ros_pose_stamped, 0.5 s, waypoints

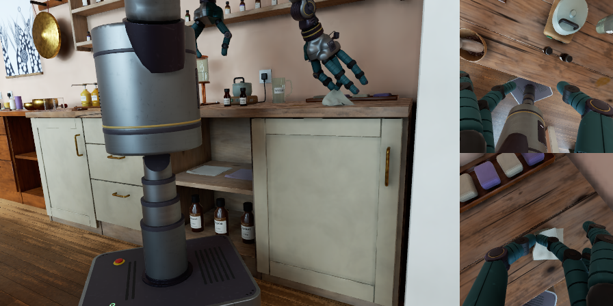R 787 59 987, 51 16 -85, 25 -97 -3, 0, tips 0 -15 233, 37 125 232, 0 11 235, -37 138 227. L 335 475 1187, 1 0 -100, 90 -43 0, 104, tips 0 68 232, 37 -160 210, 0 -65 234, -37 -164 207. Camera -15 -1203 992, 24 95 -20, 97 -25 -5
right_pose: {position: {x: 0.7872, y: 0.0588, z: 0.9875}, orientation: {x: -0.954, y: -0.116, z: -0.271, w: 0.050}}
right_gripper: {position: 0.0000}
right_thumb: {thumb_x: 0.0000, thumb_y: -0.0152, thumb_z: 0.2326}
right_index: {index_x: 0.0368, index_y: 0.1247, index_z: 0.2322}
right_middle: {middle_x: 0.0000, middle_y: 0.0110, middle_z: 0.2347}
right_ring: {ring_x: -0.0368, ring_y: 0.1384, ring_z: 0.2267}
left_pose: {position: {x: 0.3350, y: 0.4754, z: 1.1875}, orientation: {x: 0.845, y: 0.535, z: 0.004, w: 0.000}}
left_gripper: {position: 0.1041}
left_thumb: {thumb_x: 0.0000, thumb_y: 0.0676, thumb_z: 0.2318}
left_index: {index_x: 0.0368, index_y: -0.1604, index_z: 0.2100}
left_middle: {middle_x: 0.0000, middle_y: -0.0648, middle_z: 0.2344}
left_ring: {ring_x: -0.0368, ring_y: -0.1638, ring_z: 0.2068}

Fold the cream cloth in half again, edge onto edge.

right_pose: {position: {x: 0.7783, y: 0.0570, z: 0.9915}, orientation: {x: -0.947, y: -0.115, z: -0.294, w: 0.053}}
right_gripper: {position: 0.0005}
right_thumb: {thumb_x: 0.0000, thumb_y: 0.0153, thumb_z: 0.2168}
right_index: {index_x: 0.0369, index_y: 0.1243, index_z: 0.2324}
right_middle: {middle_x: 0.0000, middle_y: -0.0329, middle_z: 0.2099}
right_ring: {ring_x: -0.0369, ring_y: 0.1427, ring_z: 0.2242}
left_pose: {position: {x: 0.3354, y: 0.4764, z: 1.1870}, orientation: {x: 0.845, y: 0.535, z: 0.005, w: 0.000}}
left_thumb: {thumb_x: 0.0000, thumb_y: 0.0681, thumb_z: 0.2317}
left_index: {index_x: 0.0369, index_y: -0.1655, index_z: 0.2052}
left_middle: {middle_x: 0.0000, middle_y: -0.0651, middle_z: 0.2344}
left_ring: {ring_x: -0.0369, ring_y: -0.1634, ring_z: 0.2067}
